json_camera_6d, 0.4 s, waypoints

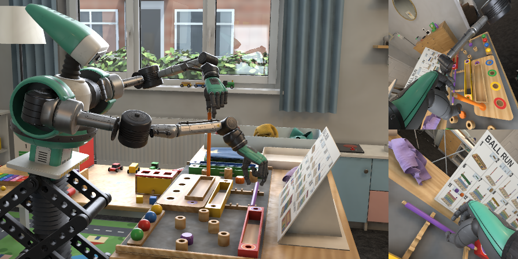R 213 182 1610, -1 98 19, 98 5 -18, 17, tips 15 24 124, 15 69 125, 6 43 74, -10 40 66, -21 39 60. L 65 -60 1741, -2 98 18, -27 -18 95, 23, tips 15 -20 124, 15 -73 125, 6 -43 74, -10 -40 66, -21 -39 59. Base. Camera 549, 1 -98 -19
{"right": {"position": [0.213, 0.182, 1.610], "rotation": [0.189, -0.186, 0.964, 0.982, 0.047, -0.183], "gripper": 0.017, "thumb": [0.015, 0.024, 0.124], "index": [0.015, 0.069, 0.125], "middle": [0.006, 0.043, 0.074], "ring": [-0.010, 0.040, 0.066], "little": [-0.021, 0.039, 0.060]}, "left": {"position": [0.065, -0.060, 1.741], "rotation": [-0.962, 0.035, -0.271, -0.273, -0.178, 0.945], "gripper": 0.023, "thumb": [0.015, -0.020, 0.124], "index": [0.015, -0.073, 0.125], "middle": [0.006, -0.043, 0.074], "ring": [-0.010, -0.040, 0.066], "little": [-0.021, -0.039, 0.059]}, "base": [0.000, 0.000, 0.000]}

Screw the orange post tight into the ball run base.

{"right": {"position": [0.213, 0.182, 1.610], "rotation": [0.189, -0.186, 0.964, 0.982, 0.047, -0.183], "gripper": 0.017, "thumb": [0.015, 0.025, 0.124], "index": [0.015, 0.069, 0.125], "middle": [0.006, 0.043, 0.074], "ring": [-0.010, 0.041, 0.066], "little": [-0.021, 0.039, 0.059]}, "left": {"position": [0.076, -0.055, 1.749], "rotation": [-0.904, -0.067, -0.422, -0.408, -0.157, 0.899], "gripper": 0.023, "thumb": [0.015, -0.020, 0.124], "index": [0.015, -0.074, 0.125], "middle": [0.006, -0.043, 0.074], "ring": [-0.010, -0.040, 0.066], "little": [-0.021, -0.039, 0.059]}, "base": [0.000, 0.000, 0.000]}
